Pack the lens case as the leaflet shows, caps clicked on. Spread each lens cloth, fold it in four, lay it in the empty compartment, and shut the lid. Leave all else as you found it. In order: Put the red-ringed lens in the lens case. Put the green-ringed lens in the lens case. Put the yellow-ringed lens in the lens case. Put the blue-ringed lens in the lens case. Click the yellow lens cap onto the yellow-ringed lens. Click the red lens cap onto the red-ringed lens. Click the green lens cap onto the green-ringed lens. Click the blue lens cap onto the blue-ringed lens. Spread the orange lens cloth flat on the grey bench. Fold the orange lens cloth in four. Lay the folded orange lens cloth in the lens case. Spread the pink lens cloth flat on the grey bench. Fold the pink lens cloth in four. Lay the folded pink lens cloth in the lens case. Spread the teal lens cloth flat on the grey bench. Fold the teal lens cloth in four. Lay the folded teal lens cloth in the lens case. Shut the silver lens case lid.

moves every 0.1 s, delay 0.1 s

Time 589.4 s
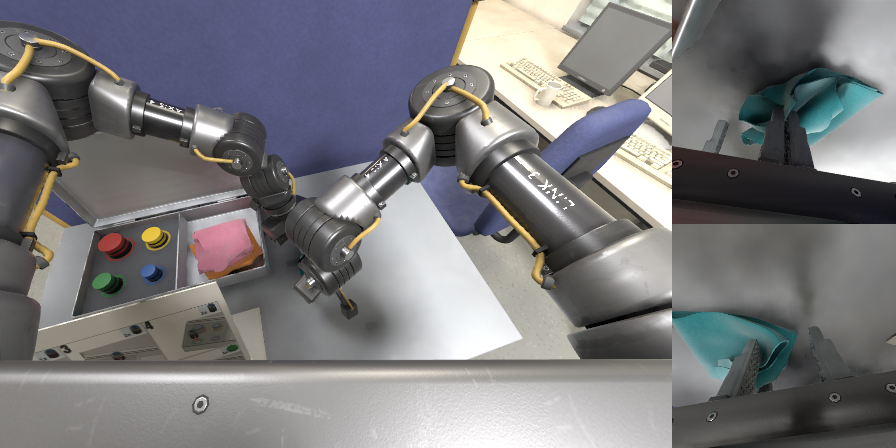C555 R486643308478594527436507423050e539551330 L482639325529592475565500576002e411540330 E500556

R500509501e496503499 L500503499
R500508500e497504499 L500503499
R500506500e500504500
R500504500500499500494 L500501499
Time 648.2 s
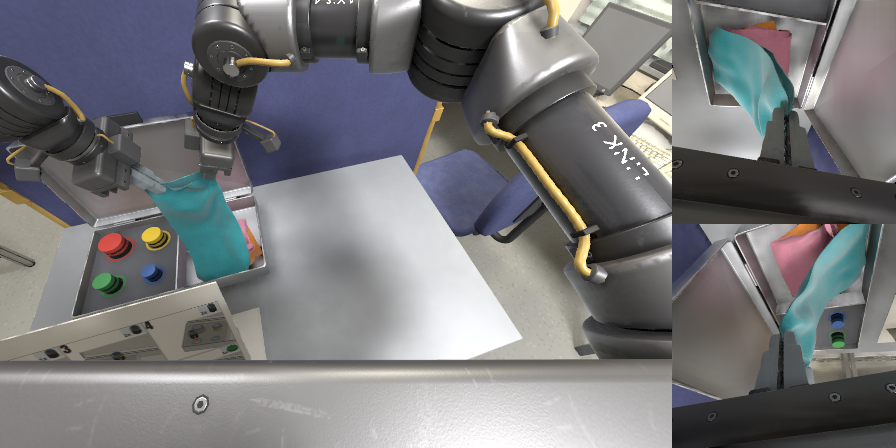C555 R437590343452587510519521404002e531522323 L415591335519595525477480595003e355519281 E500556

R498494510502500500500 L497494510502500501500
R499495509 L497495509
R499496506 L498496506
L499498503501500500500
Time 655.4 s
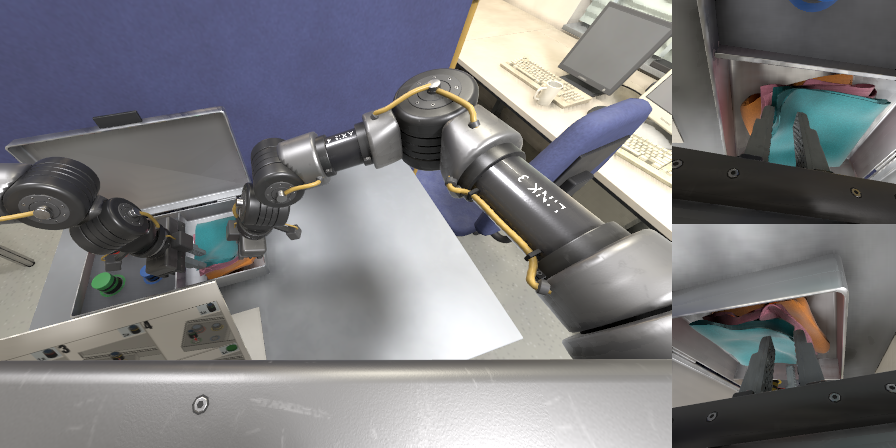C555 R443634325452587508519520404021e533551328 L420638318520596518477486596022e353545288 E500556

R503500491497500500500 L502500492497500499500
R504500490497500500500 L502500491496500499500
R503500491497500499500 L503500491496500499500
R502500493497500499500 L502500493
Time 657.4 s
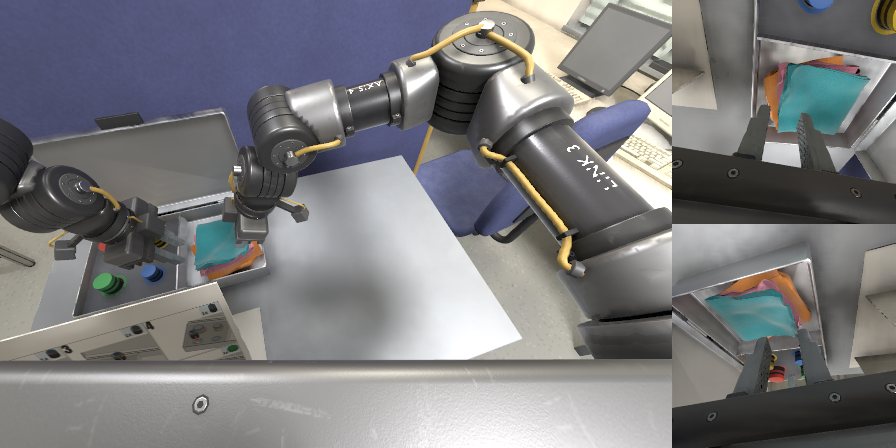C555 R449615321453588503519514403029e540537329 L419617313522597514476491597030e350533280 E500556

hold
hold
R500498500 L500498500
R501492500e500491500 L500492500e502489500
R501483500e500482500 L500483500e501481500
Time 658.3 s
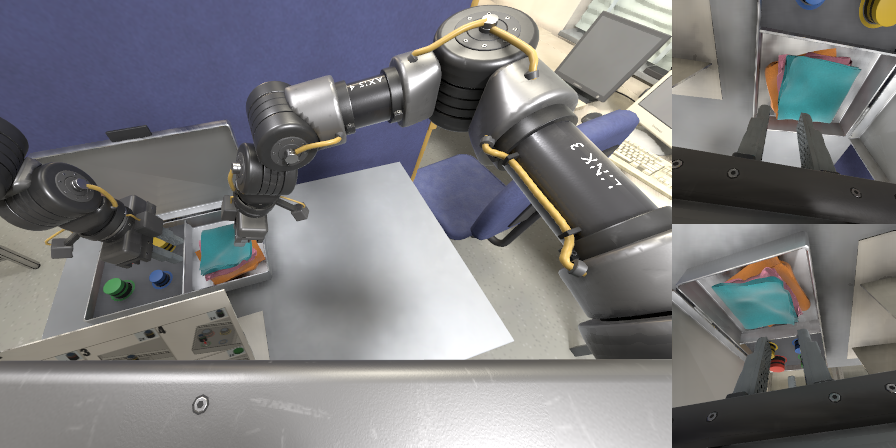C555 R449613321453588503519514403029e540537329 L419615313521597514476491597030e350533280 E500556

R500475500e500474500 L500475500e501475501
R500479500e500478500 L500480500e501477502
R500488500e500486500 L501488500e500484502
Le500493501
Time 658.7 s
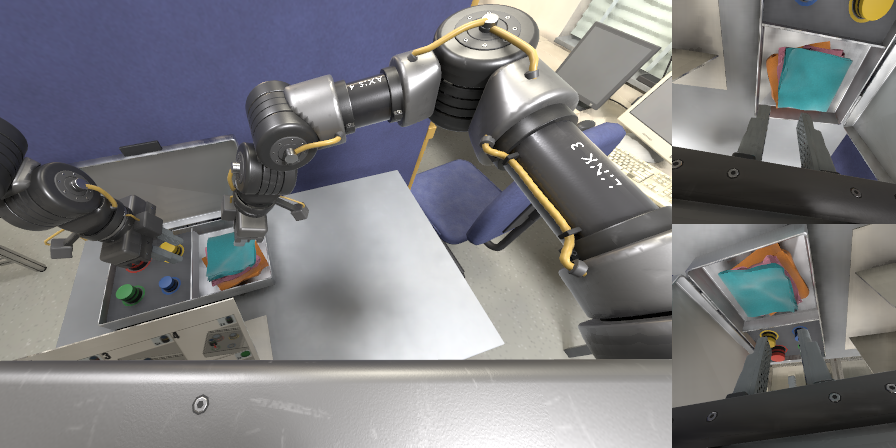C555 R449614321453588503519514403029e540536329 L419616313522597515476491597030e351532280 E500556

L500500500
R500499500
hold
hold
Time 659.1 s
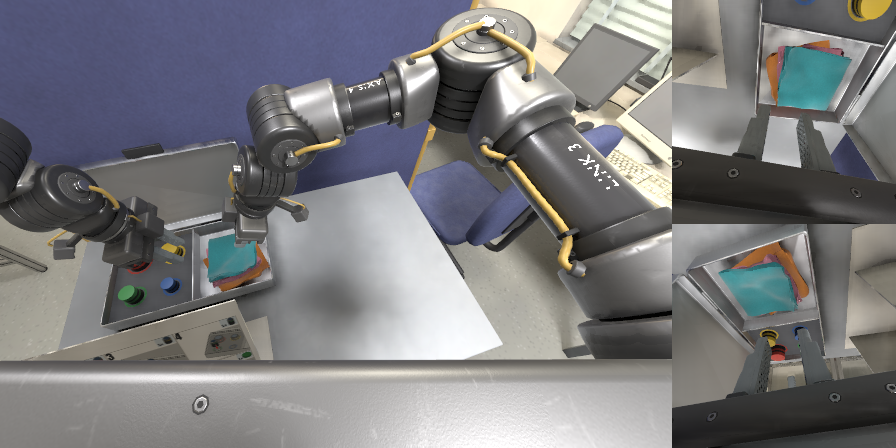C555 R449614321453588503519514403029e540536329 L419616313522597514476491597030e351532280 E500556

R508500501500500499503 L497493504500500501500
R515500502500500498508 L492487510501499501505
R523501503500500496500 L488481517502499501500
R528501504500500495505 L486478521503498501503
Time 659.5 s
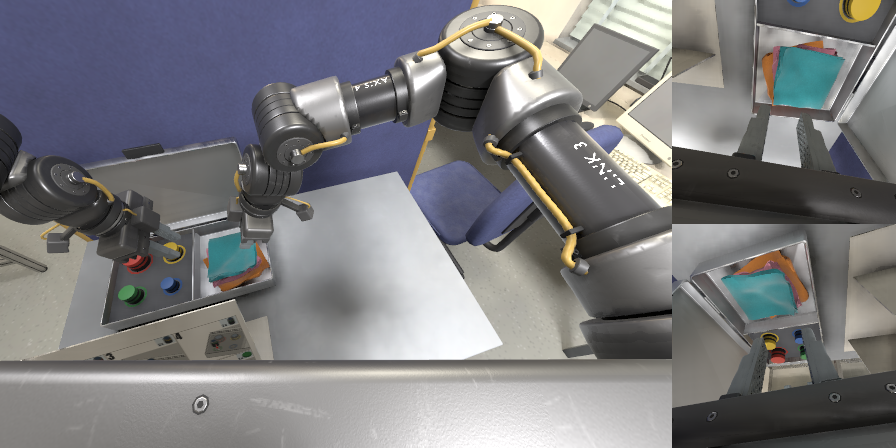C555 R454614322455589503520513403037e543535330 L417612316521597516476490596035e350531278 E500556

R533501505500500495500 L483473524503498502500
R536501506499501495506 L482471526503498502500
R537501506499501494500e522490502 L482470526504498502500
R538501506500501494505 L482470527504498502503
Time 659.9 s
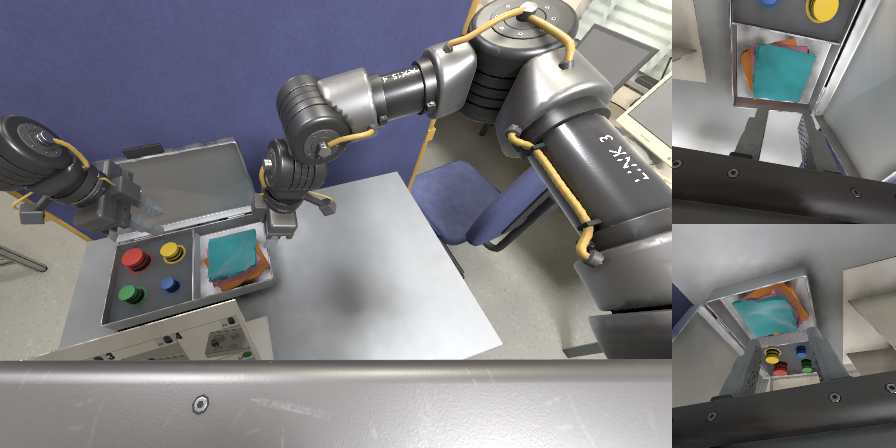C555 R467615324462592503520511403048e551533331 L410602326518596520474485595033e349528275 E500556

R537501505500501494500 L482472527504498502500
R536501505500501494504 L482474530504499502500
R533501505499500494500 L482480532503499502500e505488505
R529501505499500495500 L482484535504499502500
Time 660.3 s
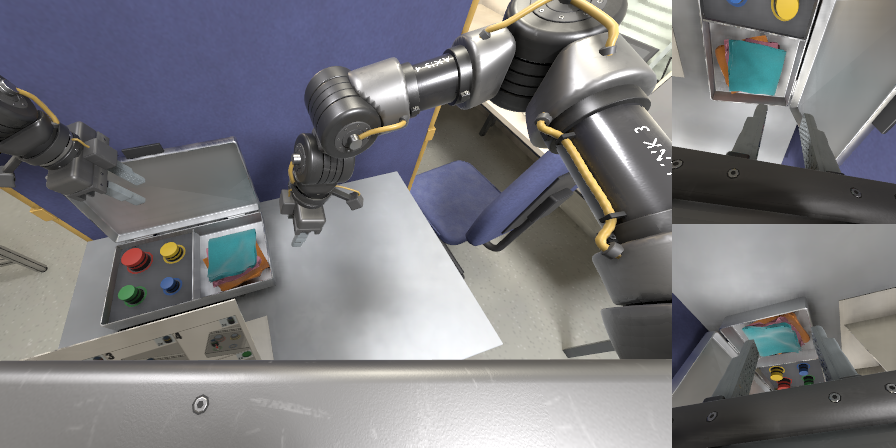C555 R479615325468595504520510402057e558530331 L404592336516596525472480594036e350525275 E500556

R522501504500500496500 L481487537504499503500
R516502503500500497500 L481490538504500503500
R508501501 L482494538504500502500
R503500500500500499505 L484498538504500502500
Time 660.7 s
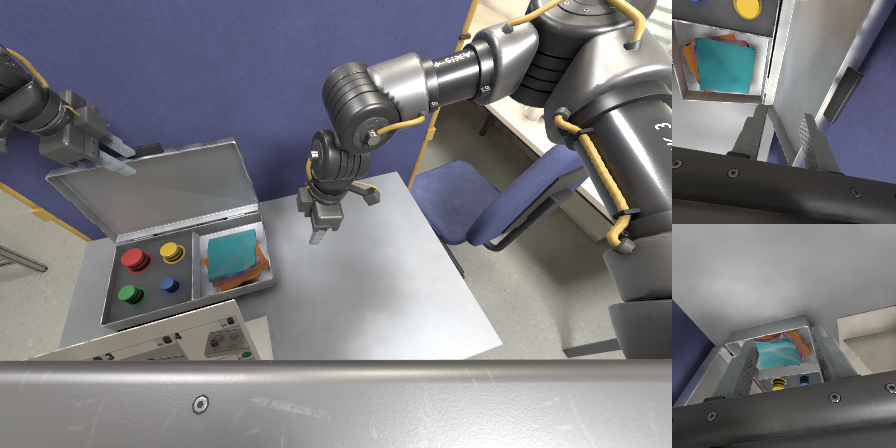C555 R487616327473596503520509402057e563529331 L396588350513595529473475593036e353522279 E500556

R500500500 L487501537
L490504532503499501500
R500500500500500500497 L493504526e508497512
L495503518502500501500e506498509
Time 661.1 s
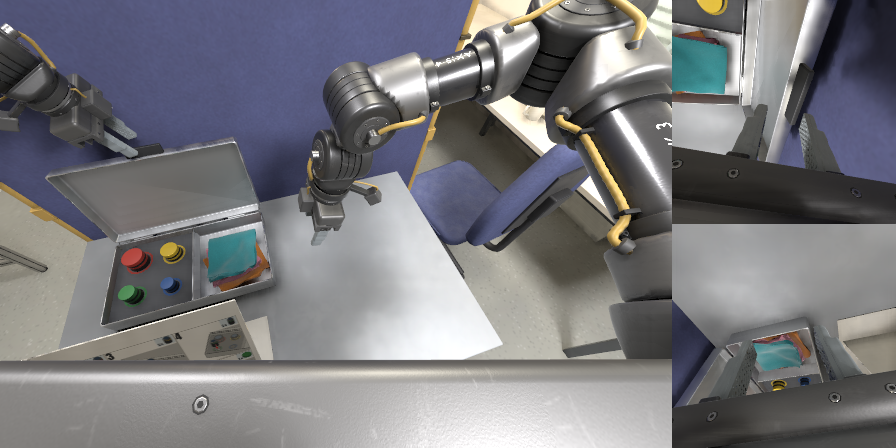C555 R487616327473596503520509402062e564529331 L392588364512594532472472592036e357521286 E500556

L497501509e504498505
hold
L500500500
hold
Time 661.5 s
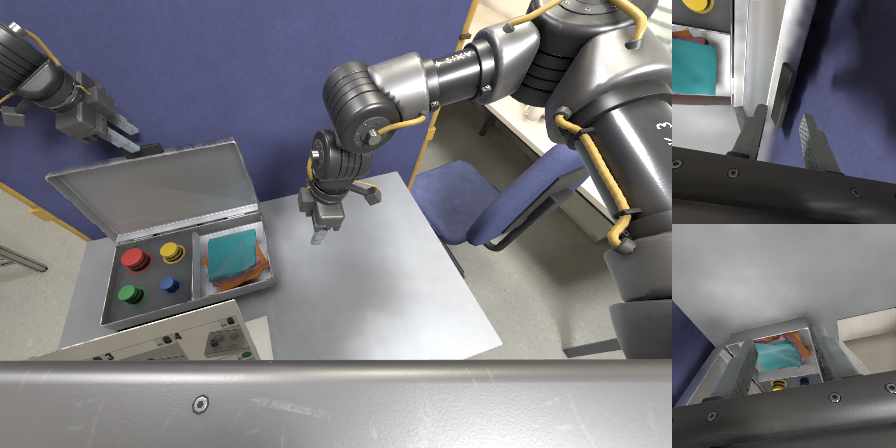C555 R487615327473596503520509402059e564529331 L391589367511594533473470592036e358520288 E500556

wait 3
L500502500
L500505500
L500510500
L500513500
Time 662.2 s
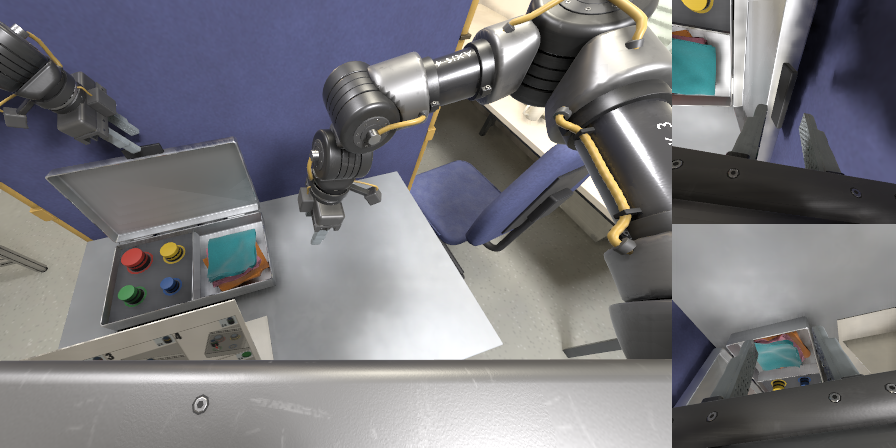C555 R487615327473596503520509402059e564529331 L391590367511594534473470592036e358521288 E500556

L500514500
L500513500
L500510500
L500507499500500500503
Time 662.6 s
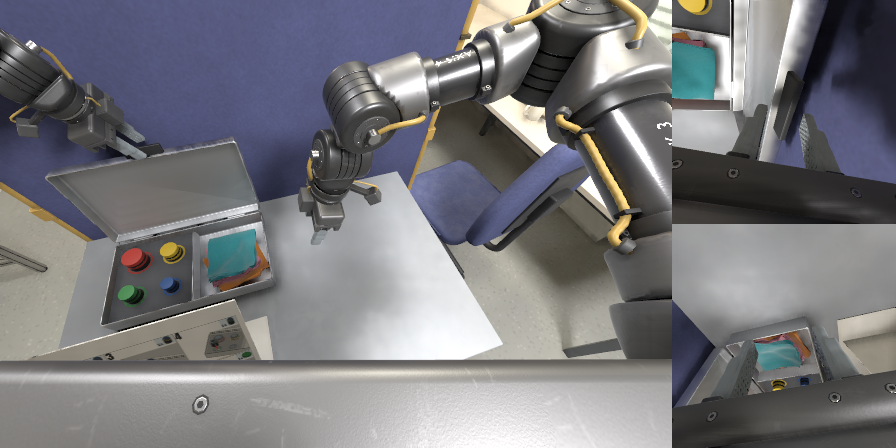C555 R487615327473596503520509402059e564529331 L391596368511594533473471592036e358524289 E500556

L502504495
L503503491500500500495
L505501486
L505500483499500499488
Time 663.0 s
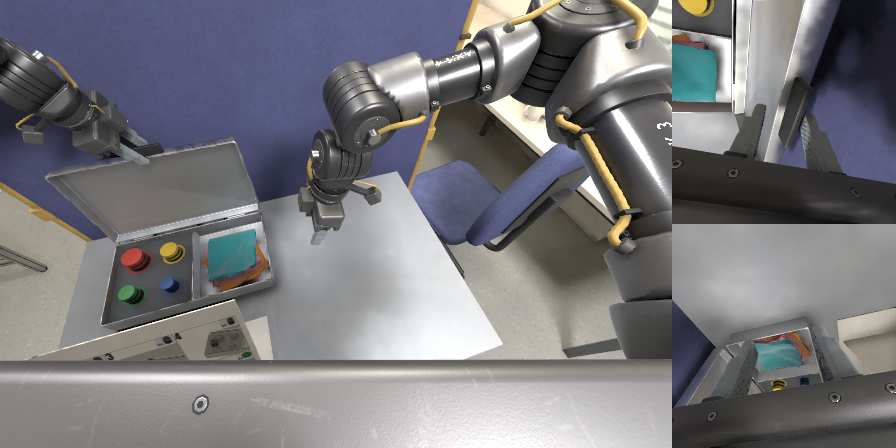C555 R487615327473596503520509402059e564529331 L391597366511593534473470592037e356525287 E500556

L507501479
L507500478
L507498478
L507498477498500499500
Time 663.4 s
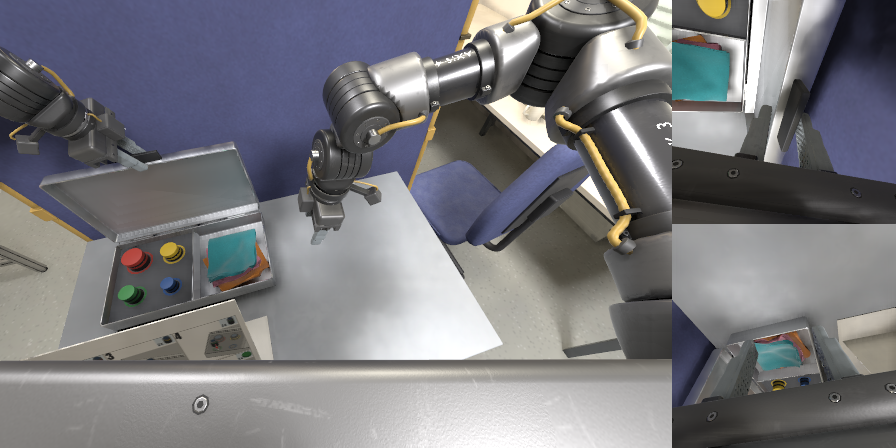C555 R487615327473596503520509402059e564529331 L393597359512594533473471592027e354526284 E500556

L507499477e494499488
L507500477498500498503e493500487
L507502477
L508503477499501498500
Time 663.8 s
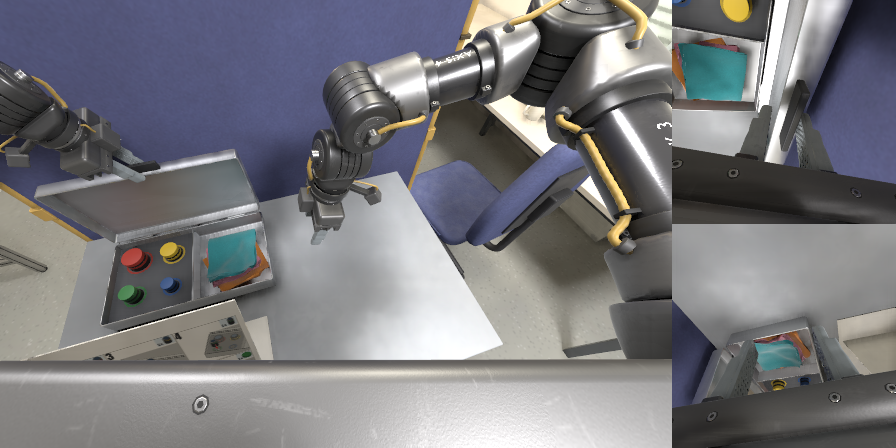C555 R487615327473596503520509402059e564529331 L396597350513594531472473592027e351526279 E500556

L507504477499501498497
L507504478498501497500
L507506478
L507507479498500498507
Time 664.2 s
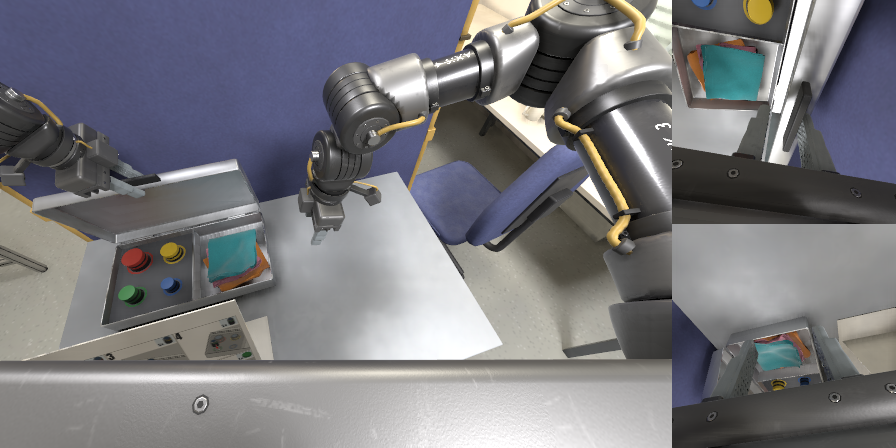C555 R487616327473596503520509402059e564529331 L398598341516594530472475593027e349529274 E500556

L507509480498500498500
L507510480498500498507
L507512480498501498500
L506514481497501498503
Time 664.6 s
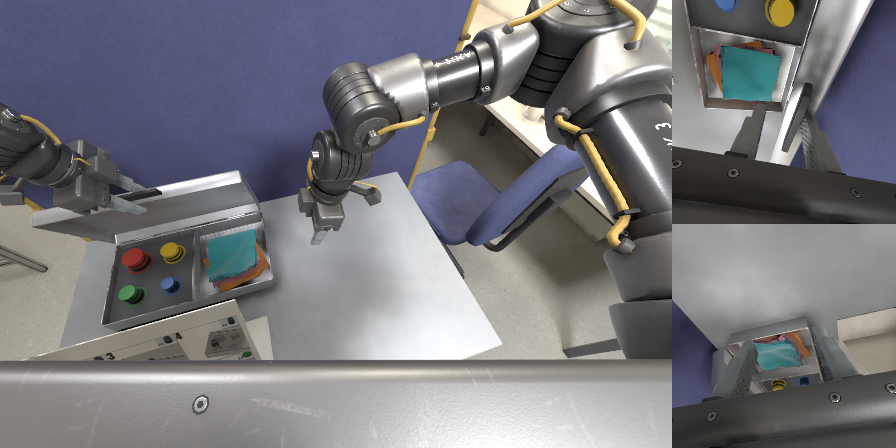C555 R487616327473596503520509402059e564529331 L401601333518594528472477593038e346532270 E500556

L505516484
L504516487496500498500
L503516491
L501514496
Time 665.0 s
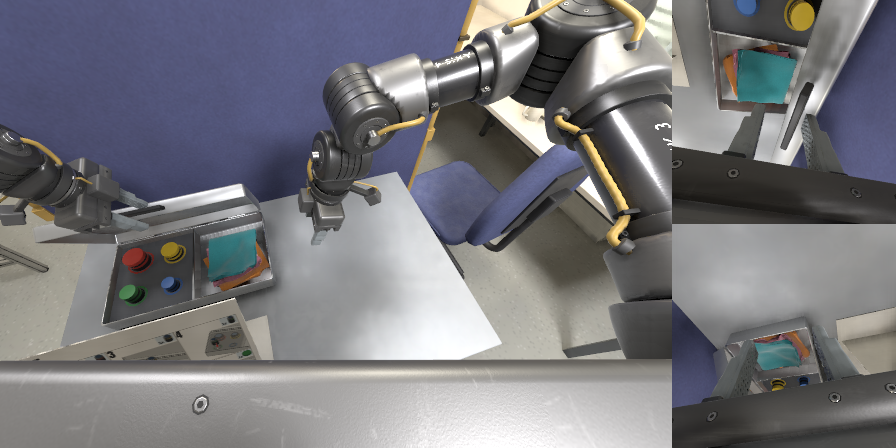C555 R487616327473596503520509402059e563529332 L403604326520594527472480594040e344535267 E500556

L500512500
L499511503497500499505
hold
hold
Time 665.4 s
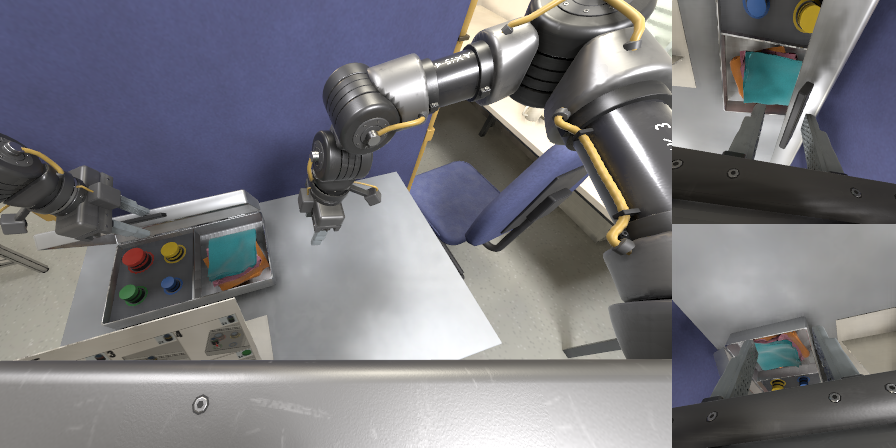C555 R487616327473596504520509402059e563529332 L403605324521594526472480594040e344536267 E500556

hold
hold
hold
L499503503501500500504
L500498500503500501500
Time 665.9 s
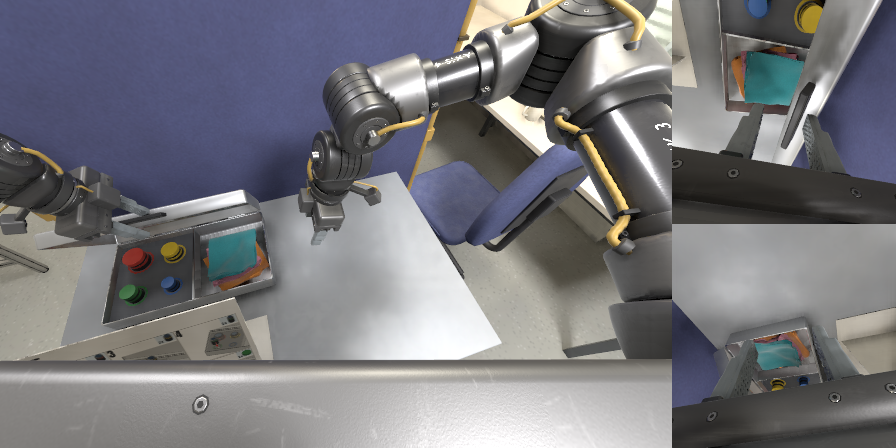C555 R487616327473596503520509402059e563529332 L403605324520594527472480594046e344536266 E500556

L500497500
L500497500502500500504
L500498502503500501500
L500499505505500501500
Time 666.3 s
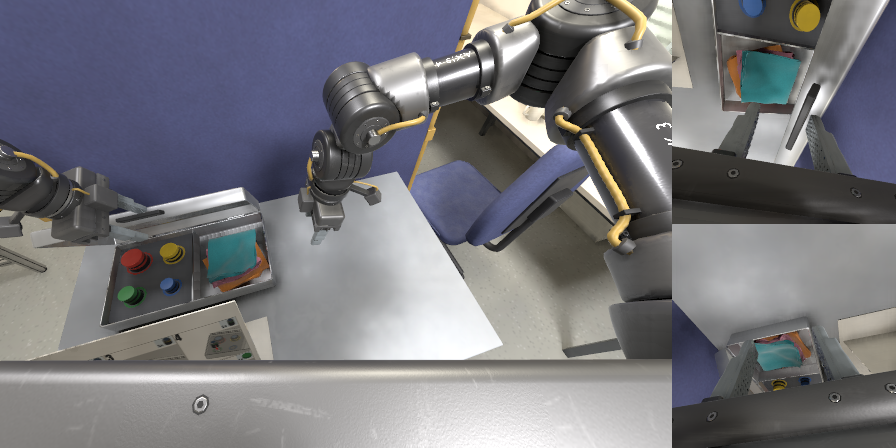C555 R487616327473596503520509402059e564529331 L404604323520593530472476593051e344536264 E500556

L499501506504500501500
L498503505
L499504504
L499504503
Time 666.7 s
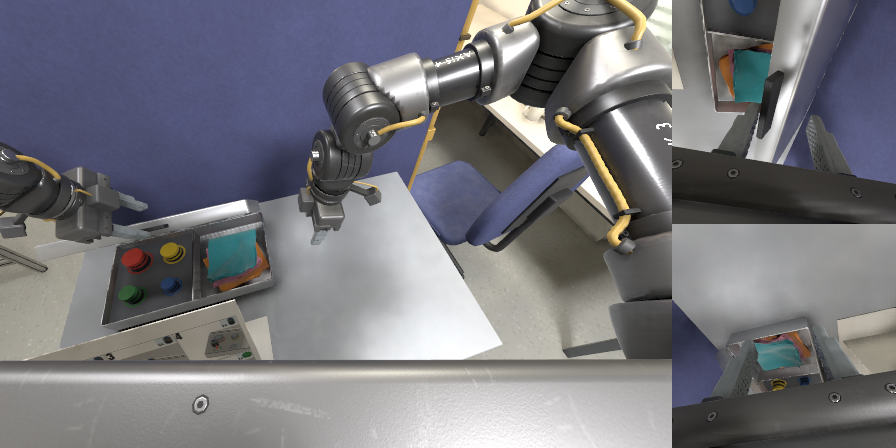C555 R487616327473596503520509402059e564529331 L403605325519592533472472592051e344537264 E500556

L500503502
L500502501
L500502501
hold
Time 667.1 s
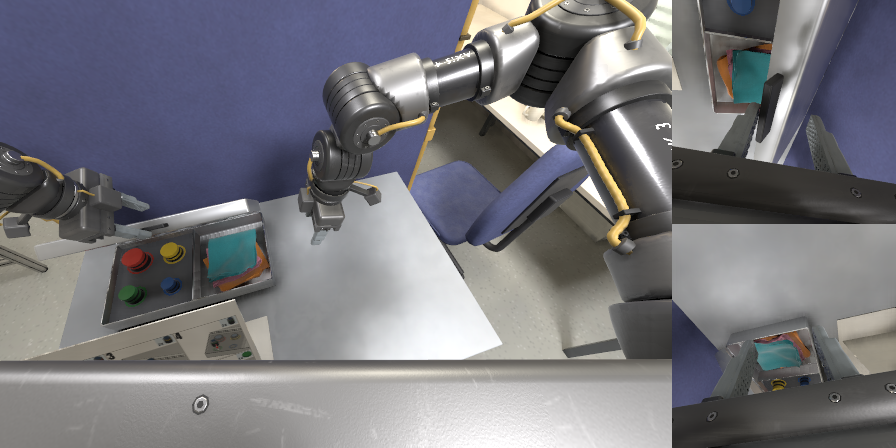C555 R487616327473596503520509402059e564529331 L403606325519592533472472592051e344537264 E500556

hold
hold
L500503498499500500503
L501505497499500500507
L502509495498500499500e501498500
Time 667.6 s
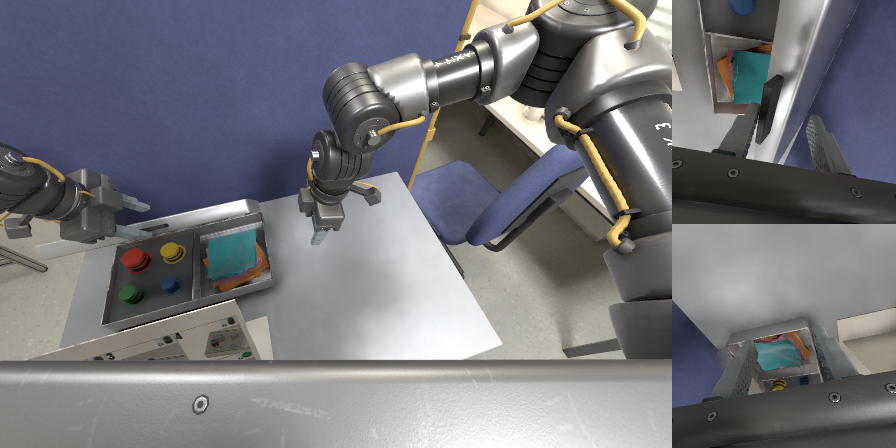C555 R487616327473596503520509402059e564529331 L403607325519593533472473592051e344537264 E500556

L502510493497500499512e500499500
L502511492497500499500
L503512491497500499504
L503513491497500498500
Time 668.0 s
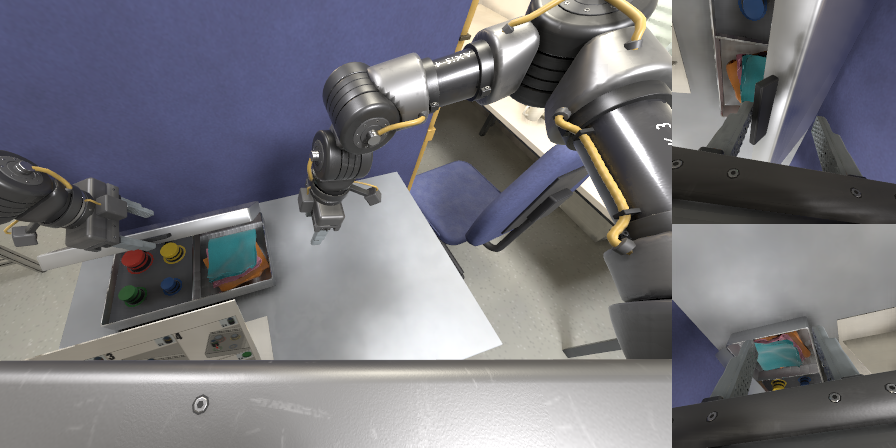C555 R487616327473596503520509402059e564529331 L404611322520594529472477593068e344538264 E500556

L503513491497501498505
L502513492498501498500
L502513492499500498505
L502514493
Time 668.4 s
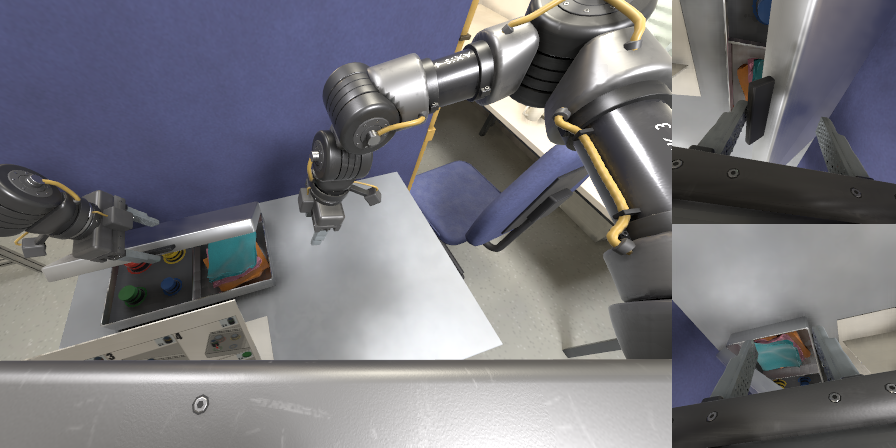C555 R487616327473596503520509402059e564529331 L405616318523594526472481594079e343540263 E500556

L502514493499500499505
L502514494
L502514494500500499505
L502514495
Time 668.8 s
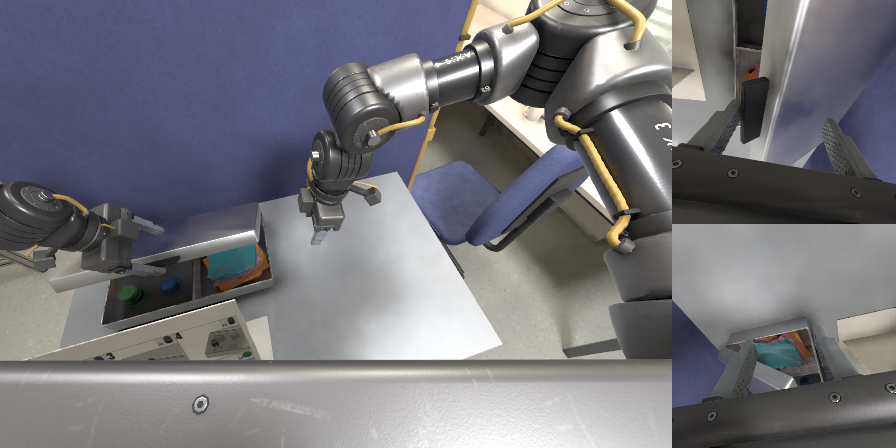C555 R487616327473596503520509402059e564529331 L406622316524594525472482594090e343543262 E500556

L501514494500500499504
L501514495500500500500
L501514495500500500504
L501514496
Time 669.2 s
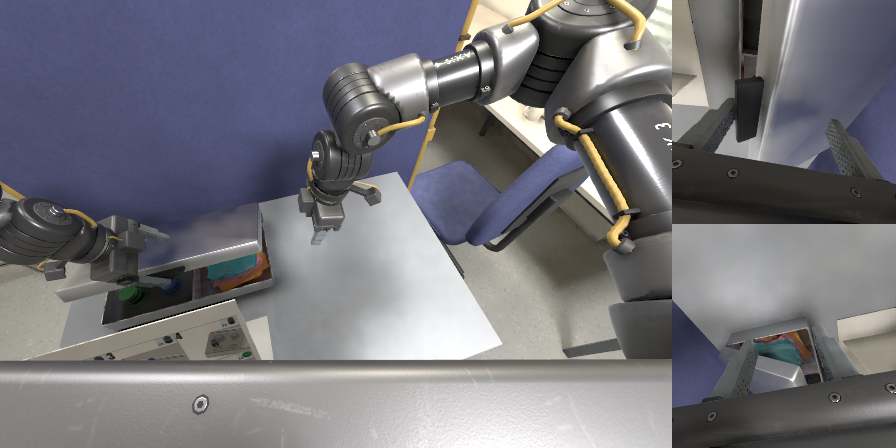C555 R487616327473596503520509402059e564529331 L407627313525594525472483594099e342544261 E500556

L501514496500500500504
L501514497
L501514497501500500504
L501514498
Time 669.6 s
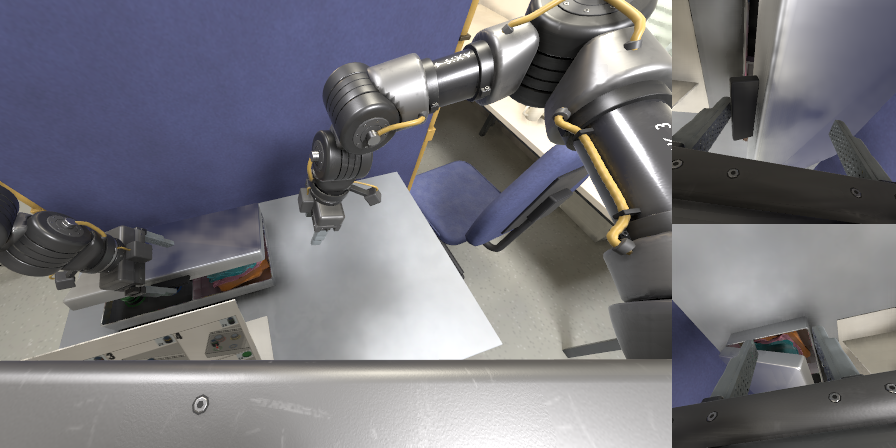C555 R487616327473596503520509402059e564529331 L407633312525594524472483594108e342546262 E500556

L501514497502500501500
L501514498
L501514499502500501500
L500514499501500501500e501508501
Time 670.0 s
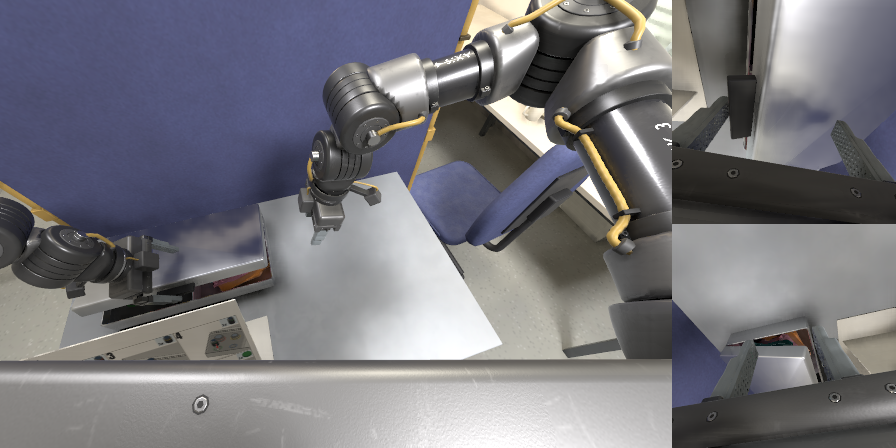C555 R487616327473596503520509402059e564529331 L408639310524594526472481594108e342549262 E500556

L500514499502499502500e500510501
L500515499
L501515499501500502500
L501514499501500503500
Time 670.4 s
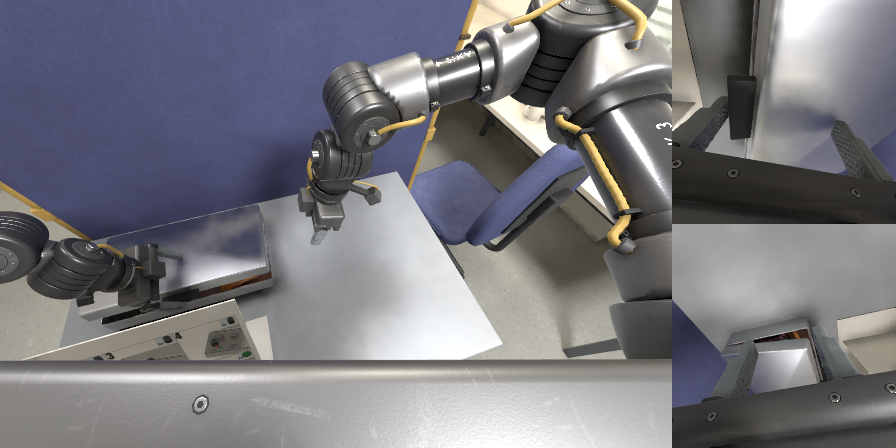C555 R487615327473596503520509402059e564529331 L408645308522594527472479594108e343552263 E500556

L501514499501500503500
L501513499501499502500
L501512499500499502500
L501509499
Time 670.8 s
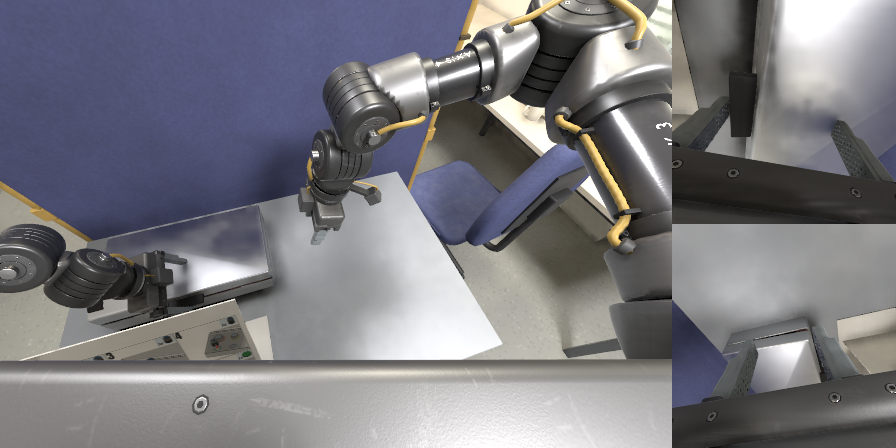C555 R487615327473596503520509402059e563529332 L408650307518594529472477593108e344554267 E500556

L501506499
L501505500
hold
hold
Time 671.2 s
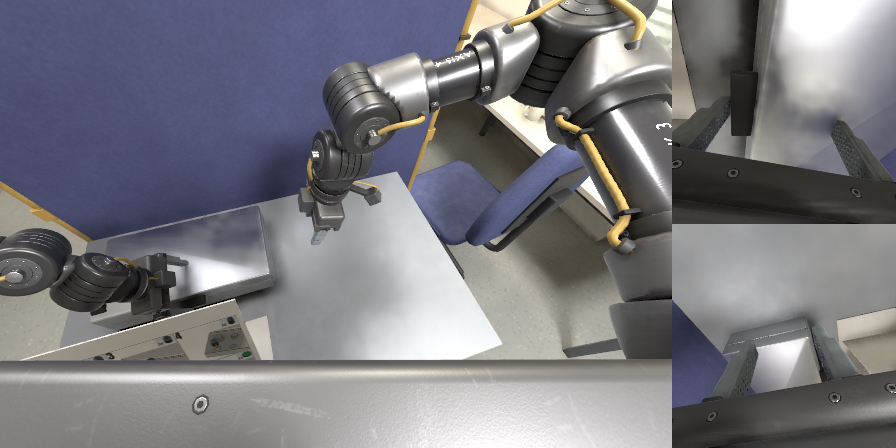C555 R487616327473596503520509402059e563529332 L408650307517594530472475593108e344555267 E500556

hold
L501501498
L501498497
L501492496
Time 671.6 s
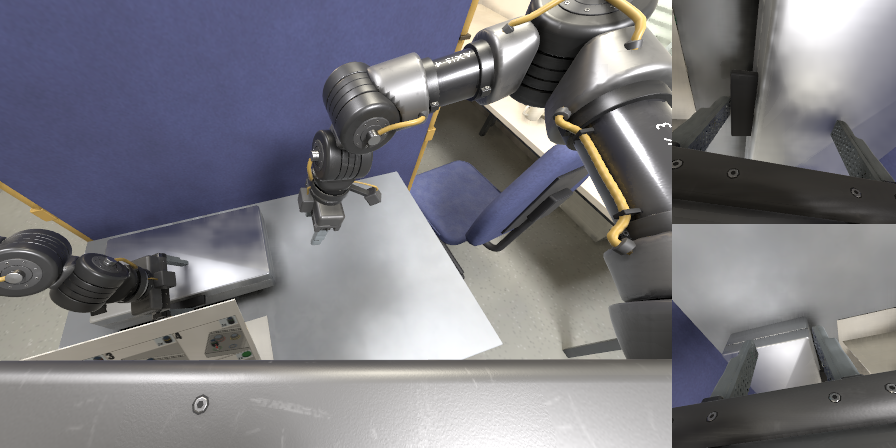C555 R487616327473596503520509402059e564529331 L409650307517594530472476593107e344555266 E500556

L501487496498501499500
L500484496498500499503
L499484497497500499500
L496484501497500499500
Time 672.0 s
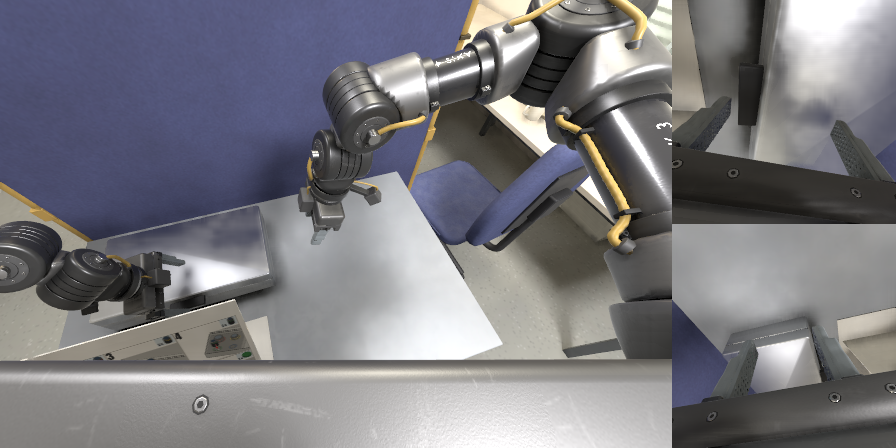C555 R487615327473596503520509402059e564529331 L409646305518594528472478593109e343553265 E500556

L494483504497500499500
L490481507497500499500
L487477509496500499500
L483474510496500499500
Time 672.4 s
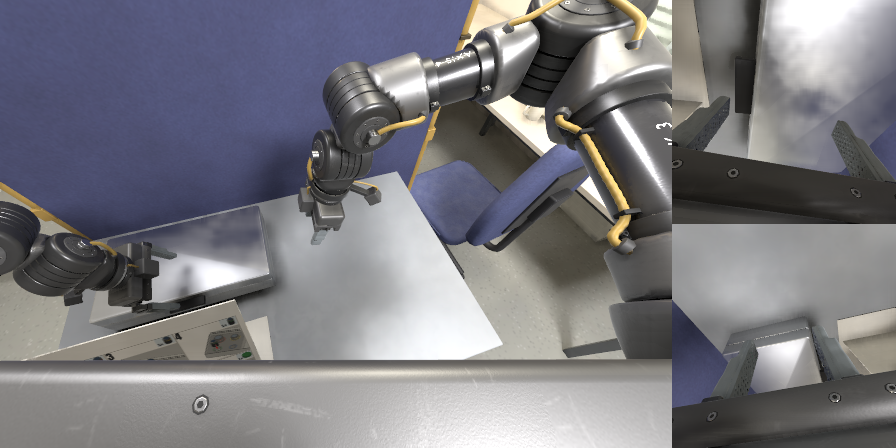C555 R487616327473596503520509402059e564529331 L405637308520595523472483594110e342549261 E500556

L481472510496500499500
L479471510497500499500
L478472509497500499500
L477472507
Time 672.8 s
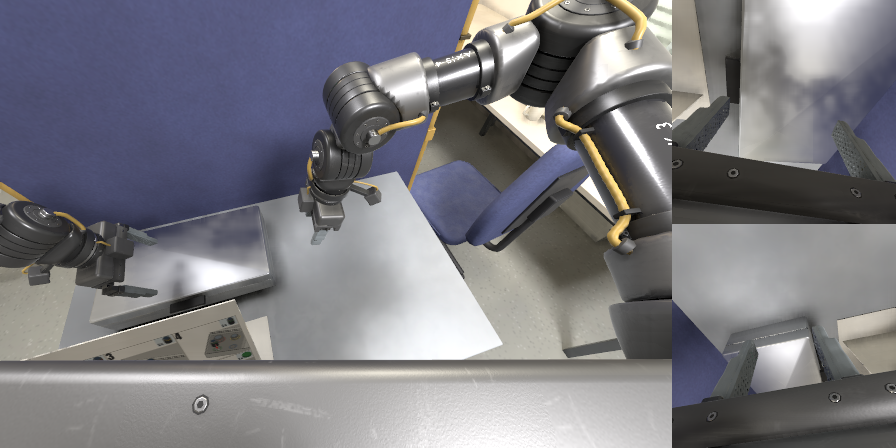C555 R487616327473596503520509402059e564529331 L398628311521596519471487595110e341547257 E500556

L477473507498500500500
L478475506498500500500
L481477505
L486482503499500500500
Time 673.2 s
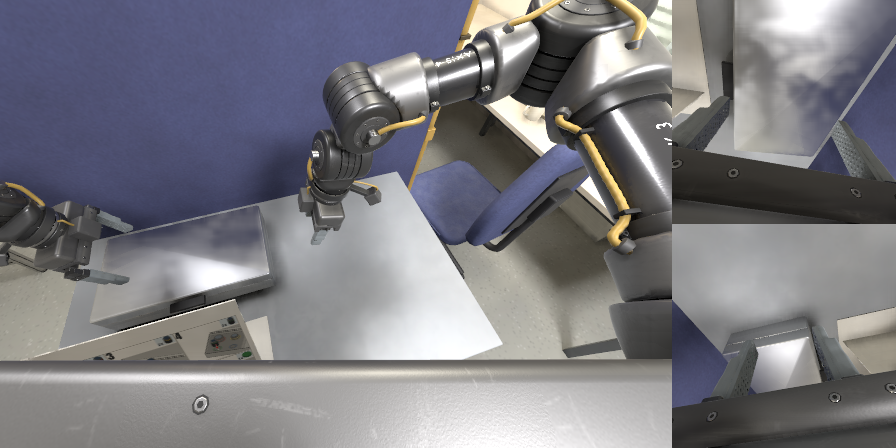C555 R487616327473596503520509402059e564529331 L389617314522596517471490595110e341546252 E500556

L490488502
L494494501
hold
hold
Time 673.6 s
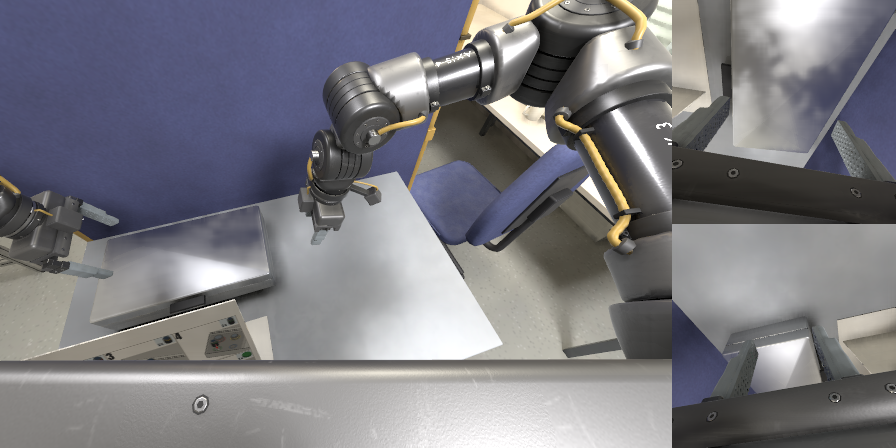C555 R487616327473596503520509402059e564529331 L386613314522596516471491595110e341546251 E500556

hold
hold
hold
hold
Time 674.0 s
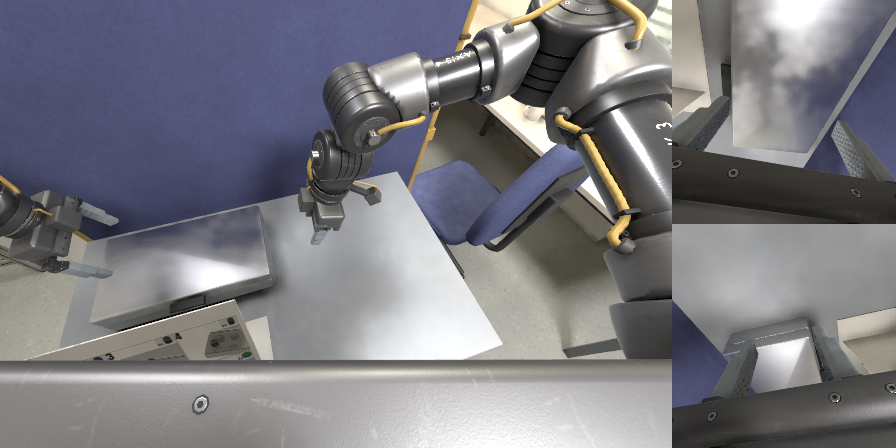C555 R487616327473596503520509402059e564529331 L386613314522596516471491595110e341546251 E500556

hold
hold
hold
hold
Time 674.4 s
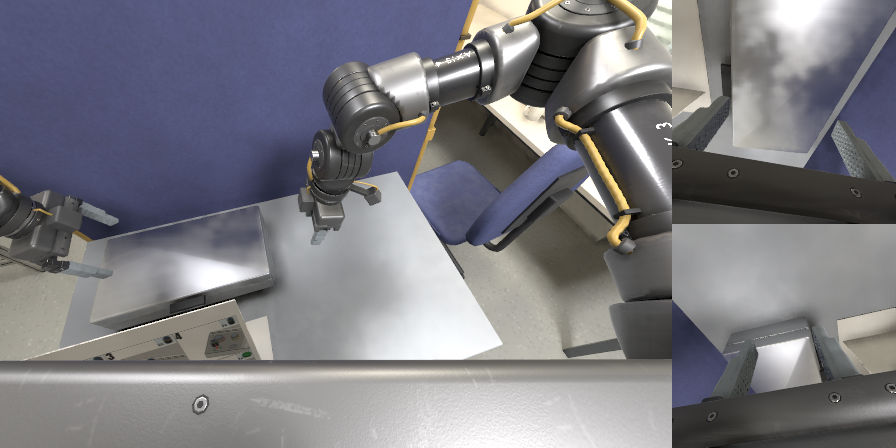C555 R487616327473596503520509402059e564529331 L386613314522596516471491595110e341546251 E500556

done
